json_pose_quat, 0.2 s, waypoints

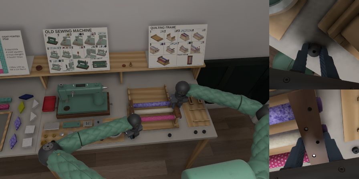R 749 -124 133, 1 0 -100, 0 -100 0, 37. L 609 188 16, -1 -1 -100, 43 -90 0, 24. Base. Camera -58 310 1391, 61 -10 -78, -11 -99 4
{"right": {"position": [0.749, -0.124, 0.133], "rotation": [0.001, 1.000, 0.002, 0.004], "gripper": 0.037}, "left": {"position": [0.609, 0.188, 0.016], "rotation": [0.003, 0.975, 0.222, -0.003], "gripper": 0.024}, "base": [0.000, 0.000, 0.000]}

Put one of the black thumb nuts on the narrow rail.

{"right": {"position": [0.749, -0.124, 0.127], "gripper": 0.000}, "left": {"gripper": 0.015}}
